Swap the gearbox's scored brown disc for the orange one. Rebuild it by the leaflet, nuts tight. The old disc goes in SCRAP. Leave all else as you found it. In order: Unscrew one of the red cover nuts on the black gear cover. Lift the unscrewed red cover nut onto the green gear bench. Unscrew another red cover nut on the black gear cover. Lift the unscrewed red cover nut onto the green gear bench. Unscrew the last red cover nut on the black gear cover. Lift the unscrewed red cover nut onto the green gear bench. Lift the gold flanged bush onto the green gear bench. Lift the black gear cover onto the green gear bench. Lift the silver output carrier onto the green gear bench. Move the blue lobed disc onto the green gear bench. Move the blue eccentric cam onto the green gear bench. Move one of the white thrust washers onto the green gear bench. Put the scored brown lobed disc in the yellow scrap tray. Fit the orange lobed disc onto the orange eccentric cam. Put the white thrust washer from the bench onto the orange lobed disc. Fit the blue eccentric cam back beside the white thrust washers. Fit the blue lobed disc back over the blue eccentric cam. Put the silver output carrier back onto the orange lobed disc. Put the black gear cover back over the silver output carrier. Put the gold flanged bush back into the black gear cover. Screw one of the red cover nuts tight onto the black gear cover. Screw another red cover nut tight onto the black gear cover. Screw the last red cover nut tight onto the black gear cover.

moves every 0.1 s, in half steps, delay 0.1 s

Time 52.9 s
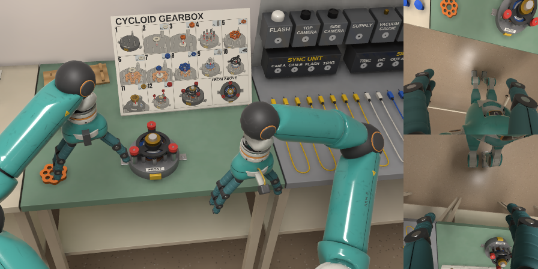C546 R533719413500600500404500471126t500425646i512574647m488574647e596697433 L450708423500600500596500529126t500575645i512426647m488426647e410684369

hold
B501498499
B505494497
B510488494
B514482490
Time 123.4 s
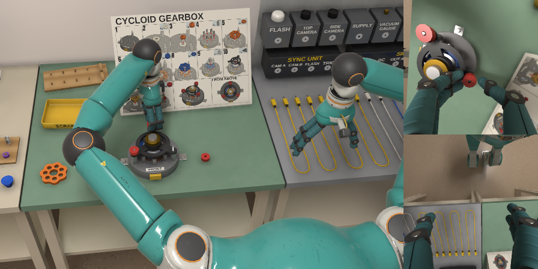C546 R584719453500600500401500487126t500425646i512574647m488574647e649697463 L475748497501600496471504596026t500522646i512479647m488479647e444706433

L502500499500616500500
L504500499500616500500
L502500499500616500500e500500500
L502500499498618501500
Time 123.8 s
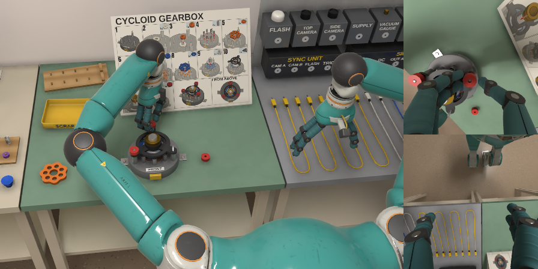C546 R584719453500600500401500487126t500425646i512574647m488574647e649697463 L476749497498600497556503583026t500522646i512479647m488479647e444708434

L501500497500618500500
L501500497500616500500
L499500498500616500500
L499502498500616500500e493502494
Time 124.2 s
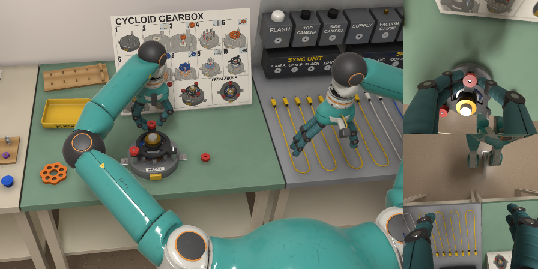C546 R584719453500600500401500487126t500425646i512574647m488574647e649697463 L476749497497600500600503498026t500522646i512479647m488479647e443709433

L499500498500616500500
L499500498500616500500
L499500498498616501500
L497502499498616501500
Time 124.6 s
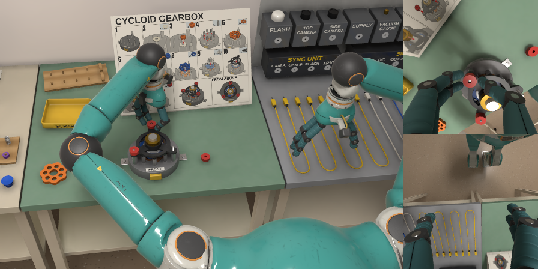C546 R584719453500600500401500487126t500425646i512574647m488574647e649697463 L476749496498600502570503429026t500522646i512479647m488479647e442710432

L497502499500616500500e493502492
L497502499500616500500
L498502501500608500500
L498504501500568500500
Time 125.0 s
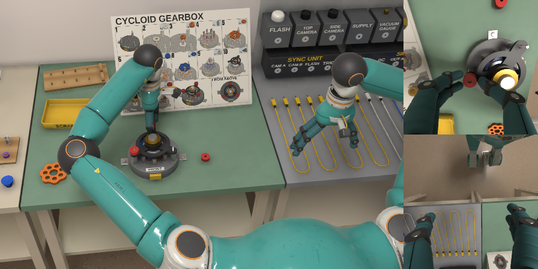C546 R584719453500600500401500487126t500425646i512574647m488574647e649697463 L475749496500600503490503401026t500522646i512479647m488479647e440711431

L500500500500524500500
hold
hold
L500500500500496500500t500495500i500505500m500504500
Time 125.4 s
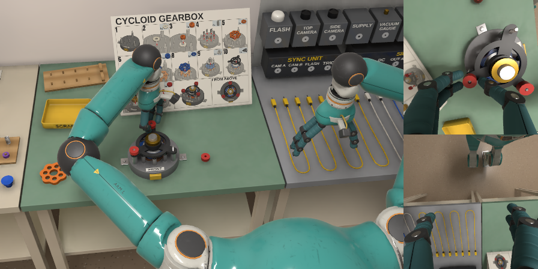C546 R584719453500600500401500487126t500425646i512574647m488574647e649697463 L475749496501600503470503405026t500522646i512479647m488479647e440712431

L500500500500494500500t500494500i500506500m500505500
L500500500500494500500t500494500
L500500500500492500500t500499500i500506500m500505500
L500500500500490500500t500495498i500504498m500503499
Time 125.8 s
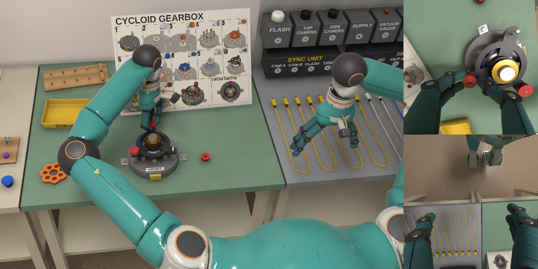C546 R584719453500600500401500487126t500425646i512574647m488574647e649697463 L475749496501600503474503403019t500518646i512483647m488482647e440712431

L500500500500482500500t500489495i500508496m500507497
L500502500500454500500t500483493i500511495m500511496
L503500501500422500500t500482492i500512495m500512495
L503498501500400500500t500483493e505490502
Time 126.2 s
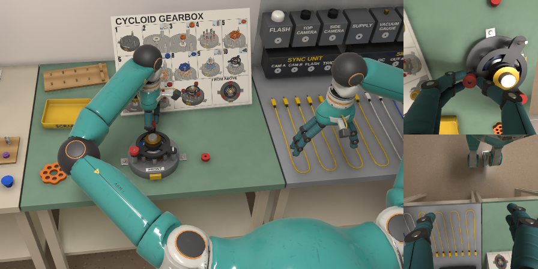C546 R584719453500600500401500487126t500425646i512574647m488574647e649697463 L475749496500600503501503400016t500517645i512484646m488483646e440712431

L503500501500390500500
L501498502502386499500i500512496
L501498502502384499500
L501500502500384500500e508488505
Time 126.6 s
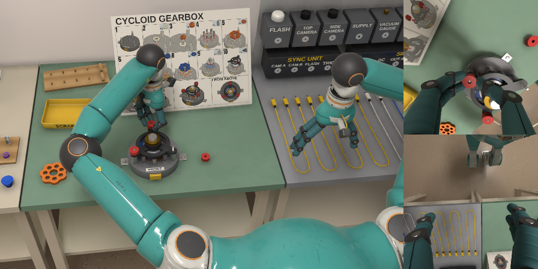C546 R584719453500600500401500487126t500425646i512574647m488574647e649697463 L476749496498600502575503434016t500517645i512484646m488484646e441710432

L501500504500384500500
L501498502500384500500
L499498503500384500500
L499500503500384500500
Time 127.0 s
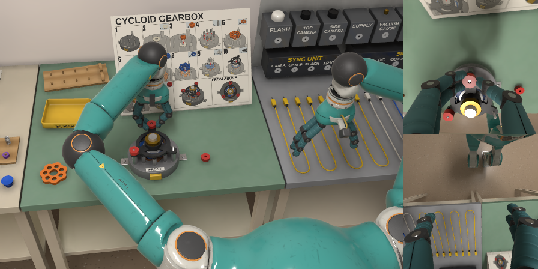C546 R584719453500600500401500487126t500425646i512574647m488574647e649697463 L476749497497600499599503515016t500517645i512484647m488483646e443709433

L499500503501384502500e504490500
L498500501501384502500
L498500501502384499500
L496500501502384499500
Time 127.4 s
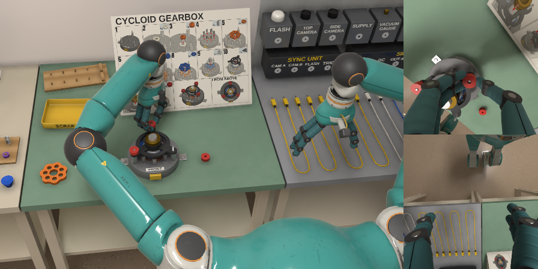C546 R584719453500600500401500487126t500425646i512574647m488574647e649697463 L476749497498600497551504586016t500517645i512484647m488484646e444707434

L498500501500384500500
L497500499500384500500e497492493
L497500499500386500500
L497500499500386500500
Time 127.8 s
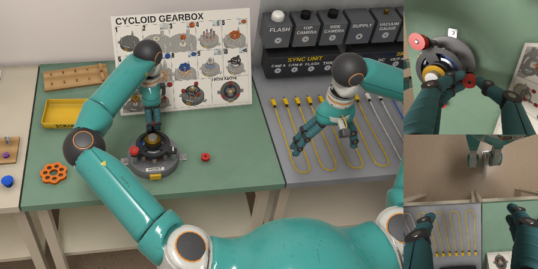C546 R584719453500600500401500487126t500425646i512574647m488574647e649697463 L475749497501600496466504594016t500517645i512484647m488484646e444707433

L499500498500384500500
L499500498502384499500e494490490
L499500498502384499500
L499500498500384500500
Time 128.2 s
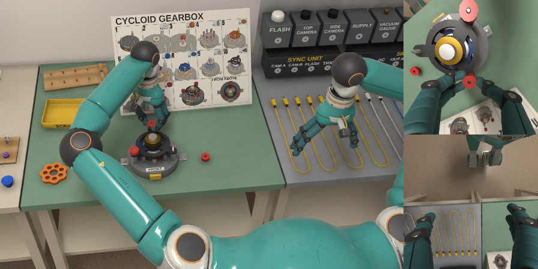C546 R584719453500600500401500487126t500425646i512574647m488574647e649697463 L475749497503600499406503534016t500517645i512484647m488484646e442705431

L499500498500384500500
L501500497500384500500e499486492
L501498497500392500500
L502496499500434500500
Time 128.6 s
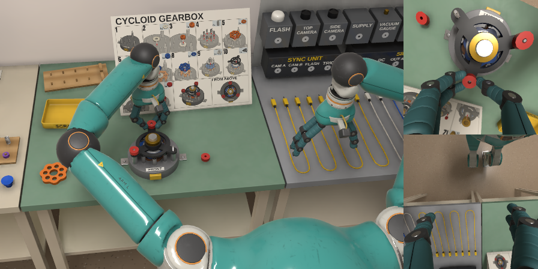C546 R584719453500600500401500487126t500425646i512574647m488574647e649697463 L475749497502600501414503450016t500517645i512484647m488484646e442703429

L500498500502478499500
L500496500
L500496500500500500500
hold
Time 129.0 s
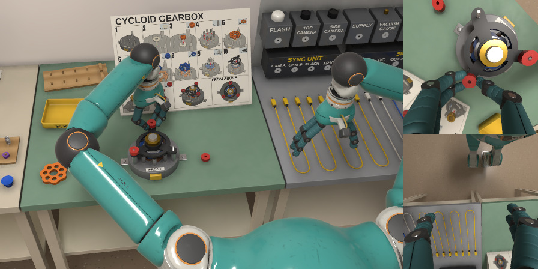C546 R584719453500600500401500487126t500425646i512574647m488574647e649697463 L475748496502600502425503434016t500517645i512484647m488484646e441702428

hold
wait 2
L500488500
L500478500500506500500
L501476502500534500500
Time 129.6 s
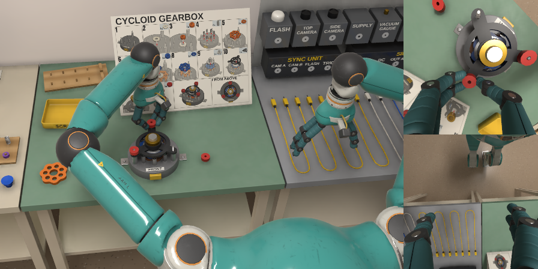C546 R584719453500600500401500487126t500425646i512574647m488574647e649697463 L475747496502600502425503434016t500517645i512484647m488484646e442702429

L500480504500564500500
L499482509498588501500
L499486515499600503500
L500490523500604500500
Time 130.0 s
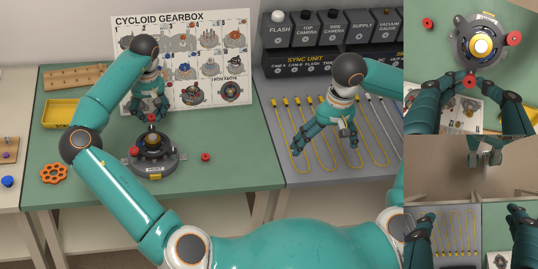C546 R584719453500600500401500487126t500425646i512574647m488574647e649697463 L475742498503600500402503481016t500517645i512484647m488484646e444702432

L500494528500606500500e525498525
L499498530501606502500
L501500530501606502500
L501504530500606500500
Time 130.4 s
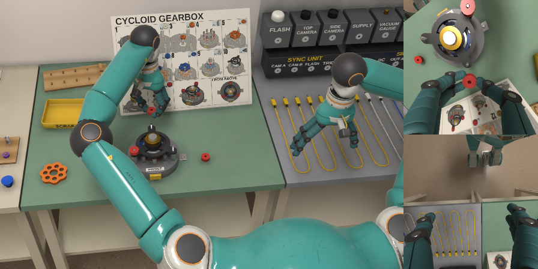C546 R584719453500600500401500487126t500425646i512574647m488574647e649697463 L475741503503600499413503549016t500517645i512484647m488484646e449702436

L500510528500606500500
L500516523501606502500
L498520518501606502500
L499524513500606500500
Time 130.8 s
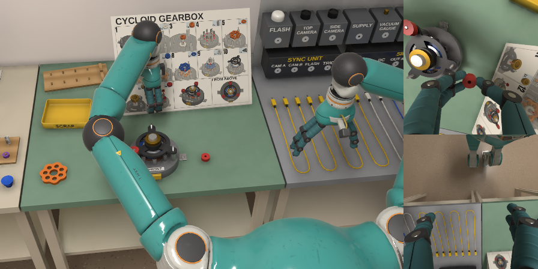C546 R584719453500600500401500487126t500425646i512574647m488574647e649697463 L475743509501600497475503597016t500517645i512484647m488484646e454705442

L500524511500606500500
L501526508501604502500
L500526506501604502500
L500526504500606500500e493510498
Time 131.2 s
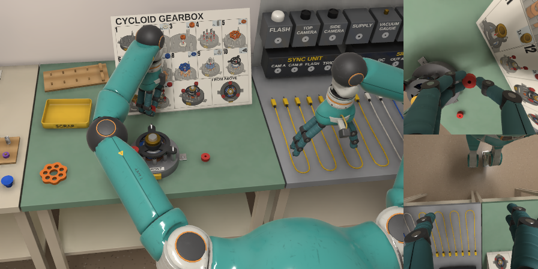C546 R584719453500600500401500487126t500425646i512574647m488574647e649697463 L475748512498600497552503585016t500517645i512484647m488484646e455708444

L501524502500606500500e493504498
L500526500498604501500
L500532500498594501500
L501546502500558500500
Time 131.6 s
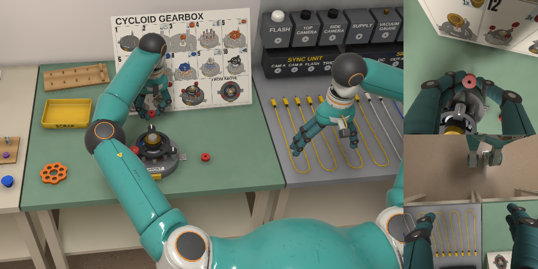C546 R584719453500600500401500487126t500425646i512574647m488574647e649697463 L475754512497600499598504522016t500517645i512484647m488484646e453710443

L500562500
L498552501
L498532501500500500500
L500514500
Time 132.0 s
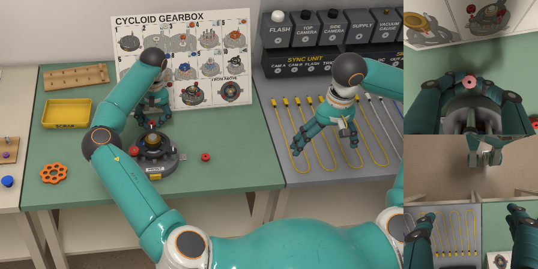C546 R584719453500600500401500487126t500425646i512574647m488574647e649697463 L475765512496600500600504496016t500517645i512484647m488484646e451716443

hold
Li500513495
hold
Lt500488495i500510496m500508497
Lt500496499i500503499m500503499
L500498500t500501500i500499500m500499500
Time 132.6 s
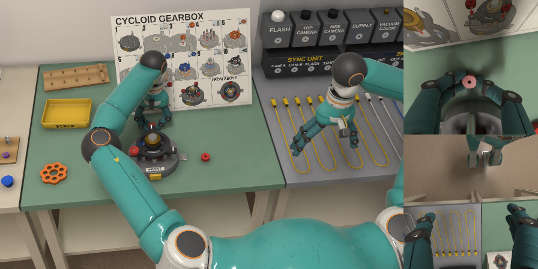C546 R584719453500600500401500487126t500425646i512574647m488574647e649697463 L475767512496600500600504496016t500517645i512484647m488483646e451716443

Lt500502500i500498500m500498500
L500496500t500503500i500497500m500497500
L500496500t500504500i500496500m500496500
L500492500t500508500i500492500m500492500
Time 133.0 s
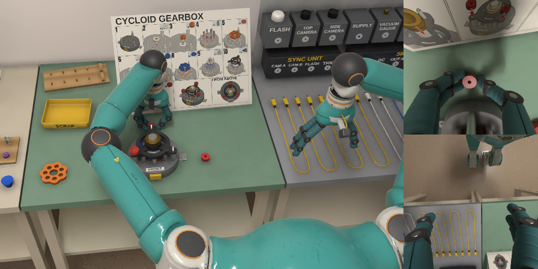C546 R584719453500600500401500487126t500425646i512574647m488574647e649697463 L475767512496600500600504496022t500520646i512481647m488481646e451716443

L500474500i500494500m500494500
L502454499
L502436499
L499426498500506500500
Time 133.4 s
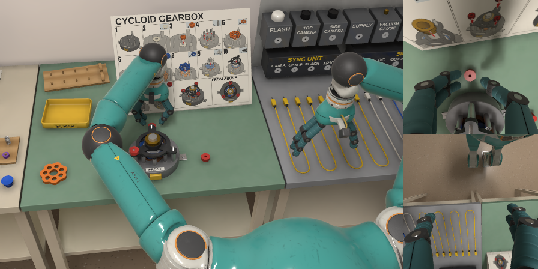C546 R584719453500600500401500487126t500425646i512574647m488574647e649697463 L475759512496600500600504496035t500527646i512475647m488474646e451714443

L499422492500532500500
L497426482500560500500
L491442459500578500500
L484460435500586500500e453472450
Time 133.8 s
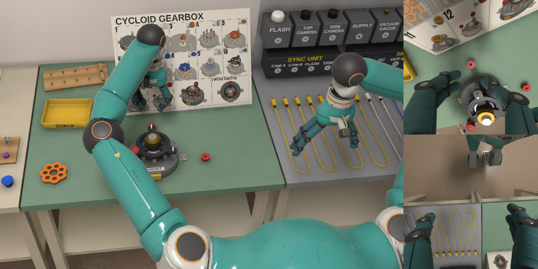C546 R584719453500600500401500487126t500425646i512574647m488574647e649697463 L474743509497600501594503465036t500527646i512474647m488474646e453707442

L479478422498588501500e443478434
L481494417498588501500e441492430
L480502415498590501500
L478502414497590499500
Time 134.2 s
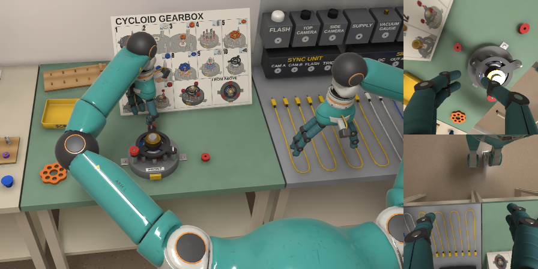C546 R584719453499600500401500487126t500425646i512574647m488574647e649697463 L470739492498600503551504414036t500527646i512474647m488474646e441703428

L479504416497588499500
L481508422498584501500
L487528443498570501500
L492546469497550499500
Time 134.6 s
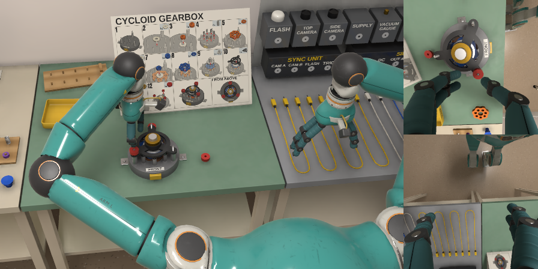C546 R584719453500600500401500487126t500425646i512574647m488574647e649697463 L466740475500600504489504401036t500527646i512474647m488474646e430706413

L497546486497526499500
L499534496
L500518500
hold
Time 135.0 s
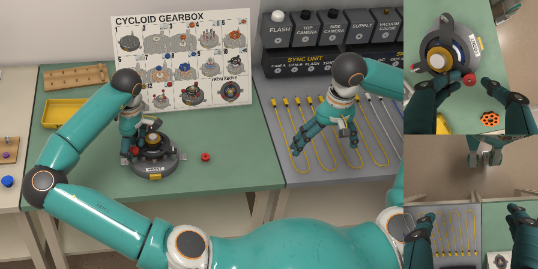C546 R584719453500600500401500487126t500425646i512574647m488574647e649697463 L465749472501600503472503404036t500527646i512474647m488474646e427708407

L500500500500500500500
hold
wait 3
L501500502500496500500t500494500i500506500m500504501
L501498502500494500500
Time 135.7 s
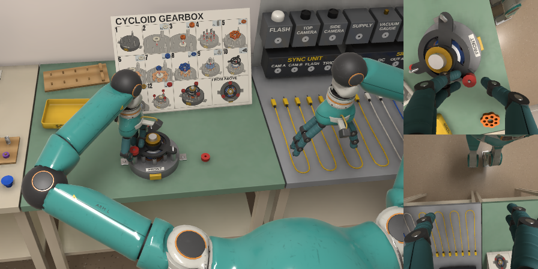C546 R584719453500600500401500487126t500425646i512574647m488574647e649697463 L465749472501600503473503404036t500527646i512475647m488474646e427709407

L501498502500494500500m500505500
L500500500500494500500t500494500i500506500m500506500
L500500500500494500500t500495500i500506500m500506500
L500500500500492500500t500495500i500506500m500506500
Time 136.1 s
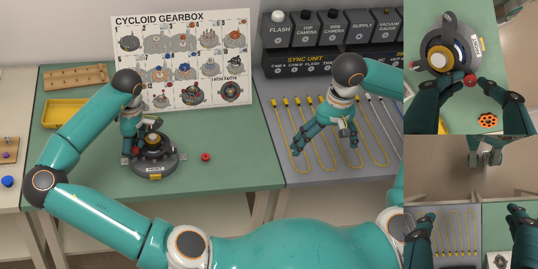C546 R584719453500600500401500487126t500425646i512574647m488574647e649697463 L465749472501600503477503403022t500520646i512481647m488480647e427709408

L500500500500490500500t500500499i500501500m500506500
L500500500500484500500t500500499m500506499
L500500500500458500500t500493498i500506498m500504498e502492499
L500500500500428500500t500483494i500513495m500510495
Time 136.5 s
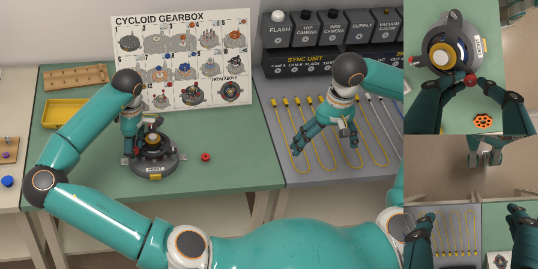C546 R584719453500600500401500487126t500425646i512574647m488574647e649697463 L465749472500600503489503401019t500520646i512483647m488484647e427709408

L502500499500404500500t500478491i500517494m500514494
L503500501500390500500i500516494
L503500503500386500500
L501500504500386500500t500479490i500518493m500516494e505494509
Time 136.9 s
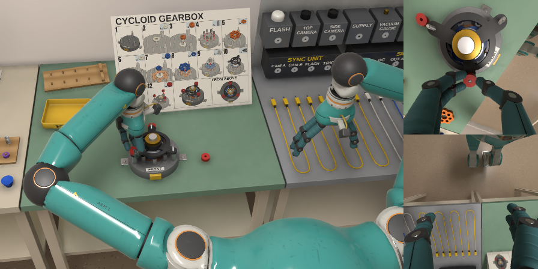C546 R584719453500600500401500487126t500425646i512574647m488574647e649697463 L465749472498600502560503420015t500517645i512484647m488485646e428708409

L501500504502386499500t500476489i500519492m500518493
L501500504503384501500t500474487i500521491m500520492
L501500504500384500500e505494507
L500500504500386500500
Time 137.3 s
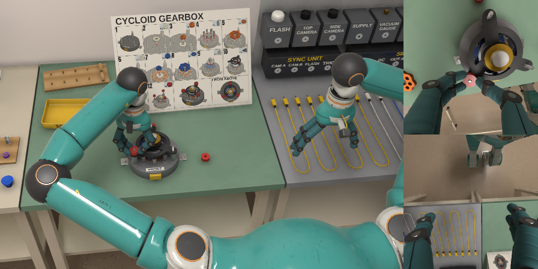C546 R584719453500600500401500487126t500425646i512574647m488574647e649697463 L466749472496600500600503494015t500517645i512485647m488485646e429707410

L500500504500386500500
L500500504500386500500
L498500505500386500500e503492501
L497500503501384502500
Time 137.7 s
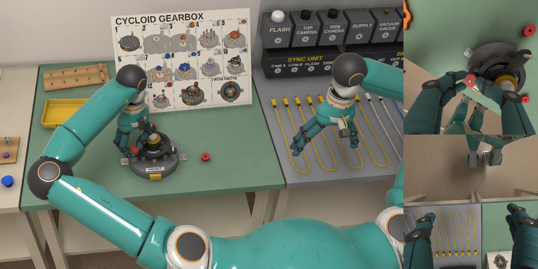C546 R584719453500600500401500487126t500425646i512574647m488574647e649697463 L466749473498600496569504572015t500517645i512485647m488485646e430706411

L497500503501384502500
L496500501500386500500
L496500501502386499500
L496500501500384500500e499494492
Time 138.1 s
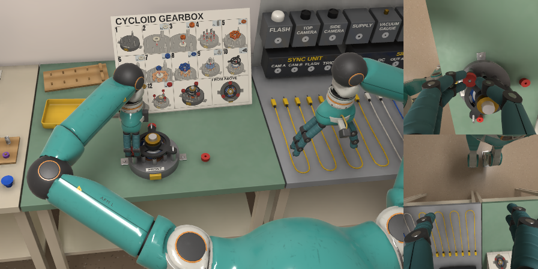C546 R584719453500600500401500487126t500425646i512574647m488574647e649697463 L465749473501600496490504599015t500517645i512484647m488485647e430705411

L496500500500384500500
L497500499501386502500
L497500499500386500500
L497500499500384500500e498494488
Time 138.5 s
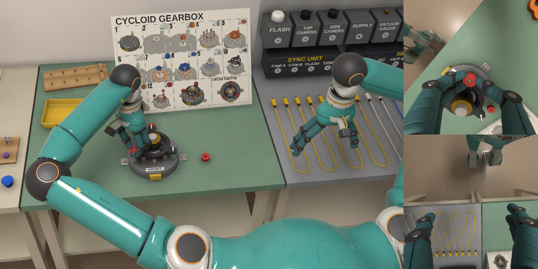C546 R584719453500600500401500487126t500425646i512574647m488574647e649697463 L465749473503600497417504556014t500517645i512484647m488485646e429705409

L499500498500384500500
L499500498500386500500
L499500498500386500500
L501500497500394500500
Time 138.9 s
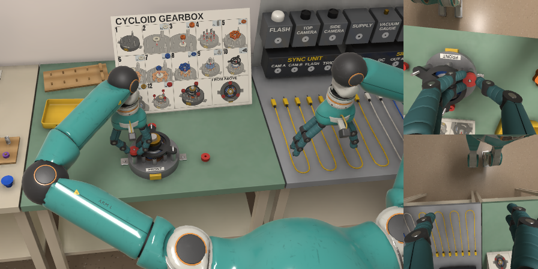C546 R584719453500600500401500487126t500425646i512574647m488574647e649697463 L465749472504600500404504472014t500517645i512484647m488485646e429704407

L501500497500434500500
L502500499500476500500
Lt500480491i500518492m500515493
Lt500482492i500516493m500513494
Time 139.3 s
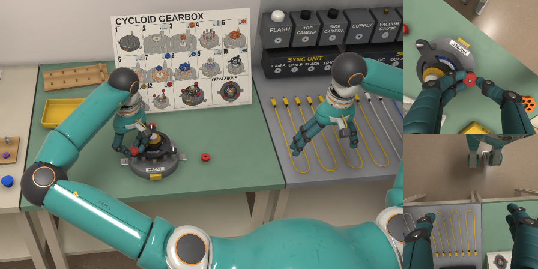C546 R584719453500600500401500487126t500425646i512574647m488574647e649697463 L465749472503600502423504436014t500517645i512484647m488485646e428704406

Lt500485494i500513495m500511496
L500500500500504500500t500495498i500505499m500504499
L500500500500514500500t500501500i500499500m500499500
L500500500500548500500t500502500i500498500m500498500e503494501
L499500503500584500500t500502500i500497500m500497500
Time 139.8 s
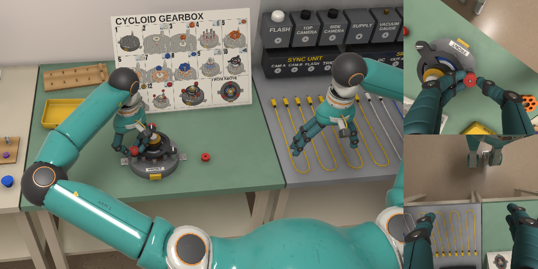C546 R584719453500600500401500487126t500425646i512574647m488574647e649697463 L465749472503600502420504440017t500518645i512484647m488484647e428704406

L499498503500604500500t500503500i500496500m500497500
L501500502500614500500m500497500
L501500502500616500500t500501500m500497500
L501498502500616500500e504498509
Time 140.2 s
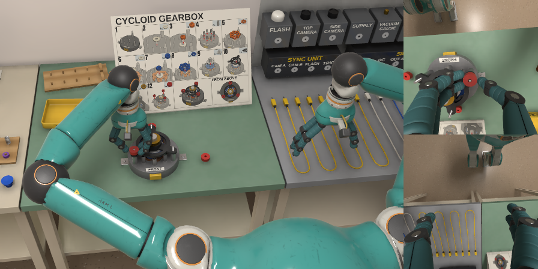C546 R584719453500600500401500487126t500425646i512574647m488574647e649697463 L465749473504600499402504521025t500522646i512479647m488481647e429705408

L501500502500616500500
L503500501500616500500i500500499
L501500502500616500500t500501500
L501500502500618500500e502502506
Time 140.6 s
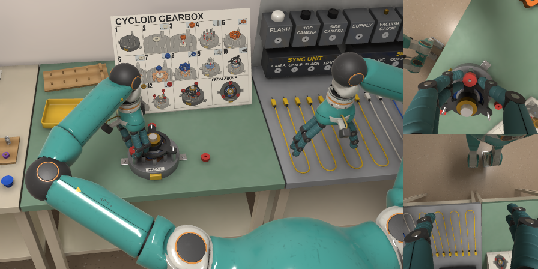C546 R584719453500600500401500487126t500425646i512574647m488574647e649697463 L465749473502600496444505583026t500522646i512479647m488479647e429705410

L502500499500618500500
L504500499500616500500
L502500499500616500500e500500500
L502500499500616500500
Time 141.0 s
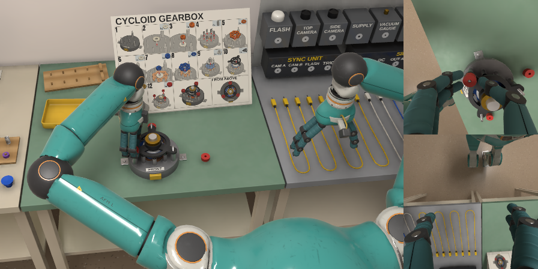C546 R584719453500600500401500487126t500425646i512574647m488574647e649697463 L465749473499600496529504595026t500523646i512479646m488479647e430706411

L502500499500616500500
L501500497500616500500
L501500497499616498500e497498493
L499500498499616498500
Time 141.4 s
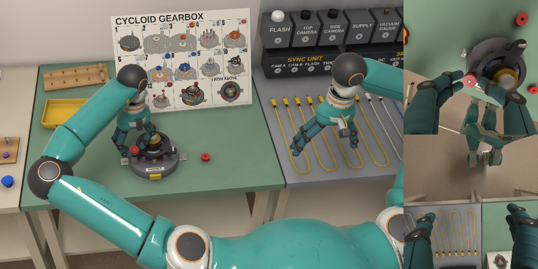C546 R584719453500600500401500487126t500425646i512574647m488574647e649697463 L466749473497600498596504527026t500523646i512479646m488479647e429706411

L499500498500618500500
L499500498500618500500
L499500498500616500500
L497500499500616500500
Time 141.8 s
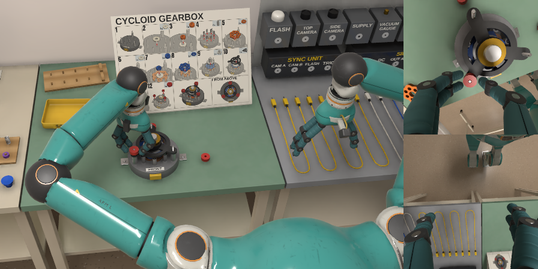C546 R584719453500600500401500487126t500425646i512574647m488574647e649697463 L466749472497600501587503452026t500523646i512479646m488479647e429707410

L497500499500616500500e496500491
L497502499499616498500
L497502499499616498500
L497502499500608500500
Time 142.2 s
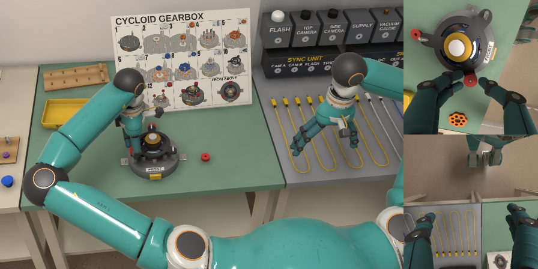C546 R584719453500600500401500487126t500425646i512574647m488574647e649697463 L465749472500600503518503402026t500523646i512479646m488479647e428708408

L500500500500568500500
L500500500500524500500
hold
hold
